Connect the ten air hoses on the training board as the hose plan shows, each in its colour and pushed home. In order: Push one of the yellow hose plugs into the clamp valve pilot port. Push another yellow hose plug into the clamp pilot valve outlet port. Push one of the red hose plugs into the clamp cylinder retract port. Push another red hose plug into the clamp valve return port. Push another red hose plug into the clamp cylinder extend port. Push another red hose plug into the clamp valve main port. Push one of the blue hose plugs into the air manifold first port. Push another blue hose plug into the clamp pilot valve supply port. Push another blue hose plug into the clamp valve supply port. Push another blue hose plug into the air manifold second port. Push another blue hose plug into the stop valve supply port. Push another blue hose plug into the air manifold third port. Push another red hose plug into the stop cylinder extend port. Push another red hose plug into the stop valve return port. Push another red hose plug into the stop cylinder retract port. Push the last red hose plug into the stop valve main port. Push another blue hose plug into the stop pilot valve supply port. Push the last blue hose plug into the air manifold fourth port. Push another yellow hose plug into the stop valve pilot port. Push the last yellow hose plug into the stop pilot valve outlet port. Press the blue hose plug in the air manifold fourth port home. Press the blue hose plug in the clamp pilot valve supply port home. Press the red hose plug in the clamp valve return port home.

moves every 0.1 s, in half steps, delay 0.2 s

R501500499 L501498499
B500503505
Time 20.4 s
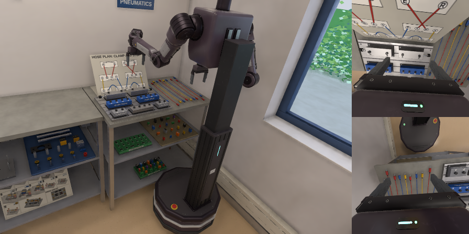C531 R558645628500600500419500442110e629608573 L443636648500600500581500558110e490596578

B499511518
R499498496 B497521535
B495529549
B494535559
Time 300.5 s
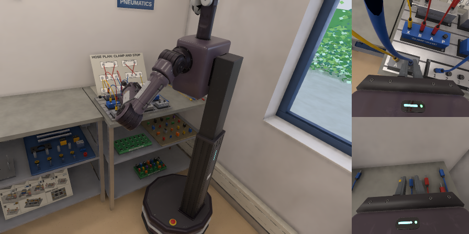C531 R504683733452557567581500558022e587627632 L437677559457581541569499573011e467624448

L499500499500500500508
hold
hold
hold
L503498497499500499500
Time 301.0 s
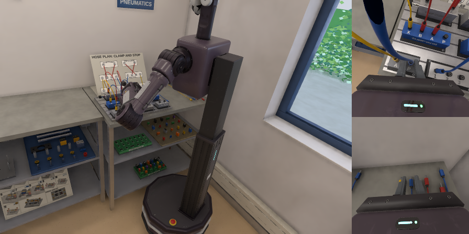C531 R504683734452557567581500558022e587627632 L437677559457581541569500573019e467624449

L504494496497502497481
L502494496
hold
hold
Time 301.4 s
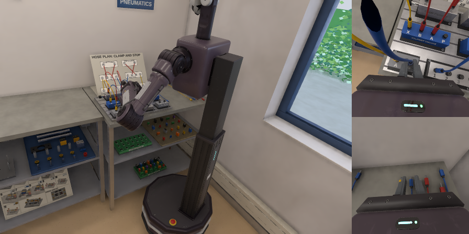C531 R504683734452557567581500558022e588627632 L437677559459582540569500572011e467625449

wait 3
L502500496
L502504496
L502510496
L502514496499500499500
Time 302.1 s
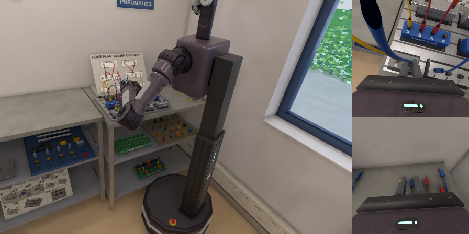C531 R504683733452557567581500558022e588627632 L437677559459582540569499572011e468625449

L500516494
L500520494
L500522494
L499500499500500500500
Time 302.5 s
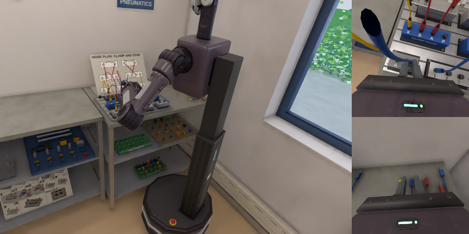C531 R504683733452557567581500558022e587627632 L437677559458581541569499572011e467625449

L500500497499500499500
hold
hold
hold
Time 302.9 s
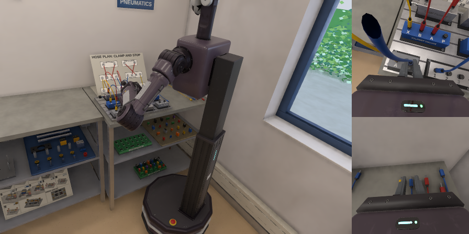C531 R504683734452557567581500558022e587627632 L437677559459582540569499572011e468626449

hold
hold
L500500494499500499500
L503498494
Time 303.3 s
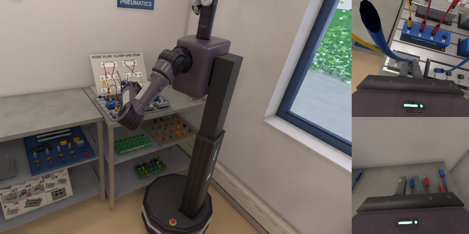C531 R504683733452557567581500558022e587627632 L437677559459582540569499572011e468625449

L503496494
L503494494
hold
L502492496
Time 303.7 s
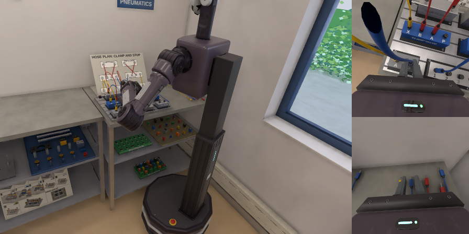C531 R504683734452557567581500558022e588627632 L437677559459582540569499572011e468626450

L502498496
hold
hold
hold
hold
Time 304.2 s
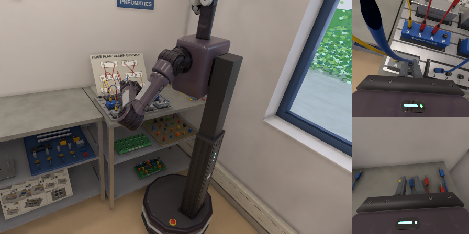C531 R504683733452557567581500558022e588627632 L437677559459582540569499572011e468626450

hold
L503498494500500500515
L502498493500500500511
hold
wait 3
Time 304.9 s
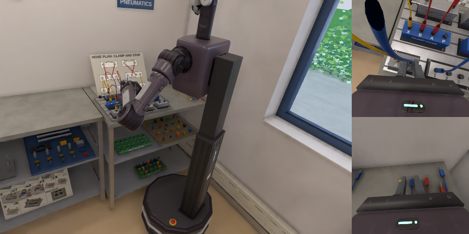C531 R504683734452557567581500558022e588627632 L437677558459582540569499572022e468626449

L501498499
L506488495
L513472488
L523454484
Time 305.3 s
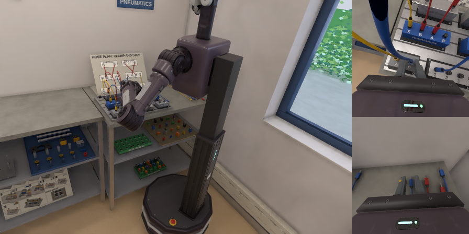C531 R504683733452557567581500558022e587627632 L437677558459582540569499572022e468626449

L533444486
L555454507497504506500
L575472532493508510500
L586486552493510510500
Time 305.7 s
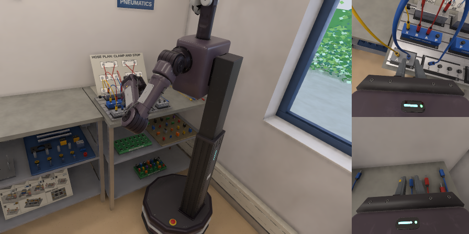C531 R504683733452557567581500558022e588627632 L443666556459582540570500572022e472629450

L589494559493512507518e502538579
L587498559494512505500e509536584
L587496559497512503500
R500498497 L590496556497514500500
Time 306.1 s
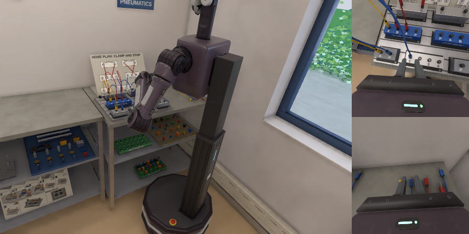C531 R504683734452557567581500558022e587627632 L462664568457581539575508565022e476639465

R499500499 L591494558499516496500
R497502500 L586490565505518490500
R496504504 L576488571508522485500e527512565
R496506504 L552490569511526482500
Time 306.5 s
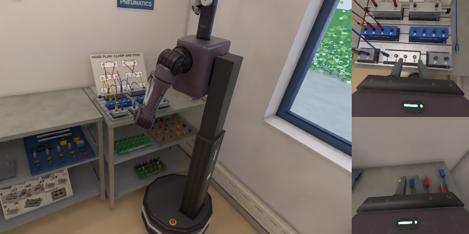C531 R504683734452557567581500558022e587627632 L482663581462582542582508557040e480645481

R496506504 L527492562515528481500
R496506501500500497500 L503494560513532485500
R497506500 L487494560510534491500
R500506500500500500500 L483494567507536499500
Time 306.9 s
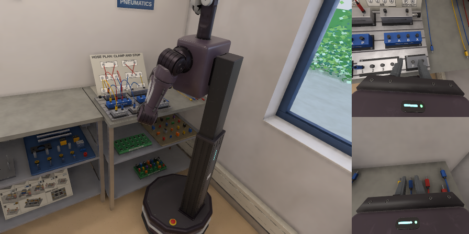C531 R503685736452557567581500558022e584627633 L492661596482582555592494539040e482646492

R500510500 L483496570501536507500
R500510500 L487498563498530510500e470476571
R501508499 L492500553495522510500
R500504497 L494502538495516510500
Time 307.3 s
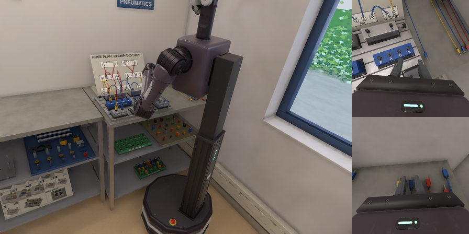C531 R502688736453557567581499558022e582628634 L488660612497580559599494514040e477643503

R499504496 L496502525498512507500
L497500511
hold
L500498497500500500500
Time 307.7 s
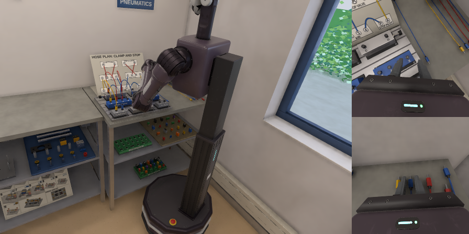C531 R502690736453557567581499558022e581628634 L487661621499582557600500502040e473639513

hold
L500498497
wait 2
R502496496
hold
R503496497
